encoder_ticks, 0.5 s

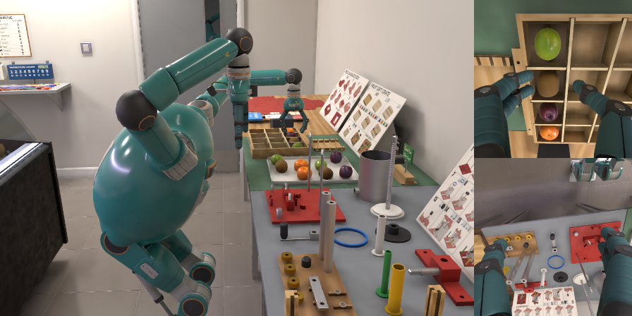R joints 70 135 1 109 144 -112 -55, 288 -350 307, 0 0 -100, 0 100 0, 126, tips 0 -75 146, 12 74 147, -12 74 147. L joints 120 103 -79 99 -75 94 -153, 485 434 101, 2 0 -100, -100 -5 -2, 55, tips 0 37 145, 12 -36 147, -12 -35 147. Torso joints 335. Base. Camera 346 -1449 629, -6 94 -33, 100 5 -2
2842,3583,2056,3288,3682,769,1420,126,0,-75,146,12,74,147,-12,74,147,3411,3215,1146,3171,1197,3119,307,55,0,37,145,12,-36,147,-12,-35,147,335,0,0,2048

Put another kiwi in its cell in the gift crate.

2843,3582,2055,3287,3681,768,1420,126,0,-75,146,12,74,147,-12,74,147,3501,3180,1119,3407,1194,3060,589,56,0,37,146,12,-36,147,-12,-36,147,335,0,0,2048
